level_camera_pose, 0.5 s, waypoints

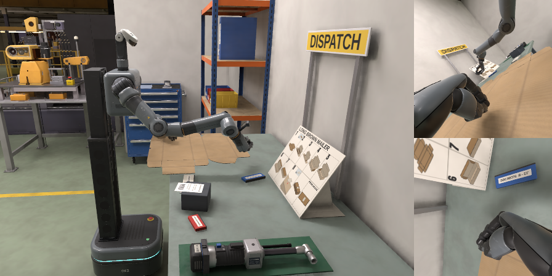R 244 538 1546, 49 18 86, 22 92 -32, 0, tips 15 45 122, 24 51 125, 6 50 124, -13 52 121. L -229 634 1885, 43 81 -40, -59 59 56, 0, tips 15 -45 122, 24 -51 125, 6 -50 124, -13 -52 121. Base. Camera 1522, 0 31 95, 100 -1 0
R561634636549518586522592468000t500500500i500500500m500500500r500500500 L443658721543581460441559556000t500500500i500500500m500500500r500500500 B500500500

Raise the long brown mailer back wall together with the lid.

Rt505525487i499482491m500492496 Lt505474486i499518491m500509496 B469500499
